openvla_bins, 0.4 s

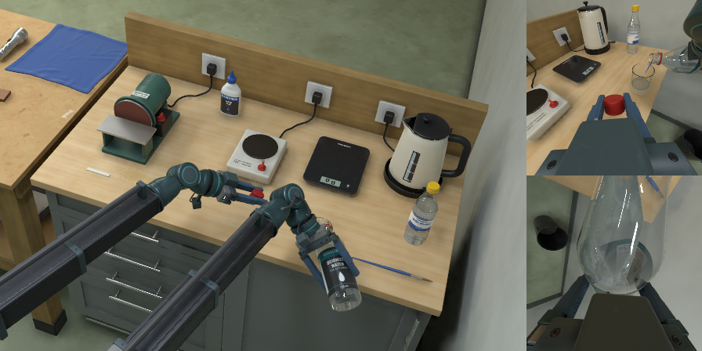R 189 252 1588, 55 82 13, 80 -48 -37, 75. L -8 56 1717, 79 22 57, 28 70 -66, 34. Camera 1397, 8 -70 -71

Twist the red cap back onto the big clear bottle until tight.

127 133 136 159 137 126 207 128 128 128 128 128 128 0
